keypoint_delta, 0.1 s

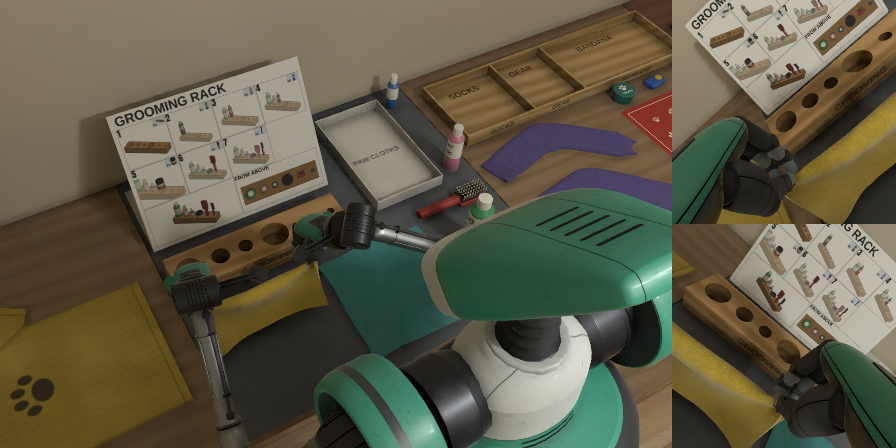R -20 1128 836, -4 100 -2, -59 -1 81, 0, tips 17 50 120, 21 59 127, 2 54 125, -12 49 122, -28 52 109. L -200 1129 735, 4 100 3, 37 1 -93, 0, tips 16 -47 121, 22 -58 125, 3 -55 124, -12 -50 122, -28 -52 109. Base. Camera 1272, 2 77 63, 100 -3 0

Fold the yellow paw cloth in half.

R490490516500501501500501501t505529480i499472487m502488494r500500500l500500500 L490490518500501499500501499t505468479i497524489m502511495r500500500l500500500 B500500500
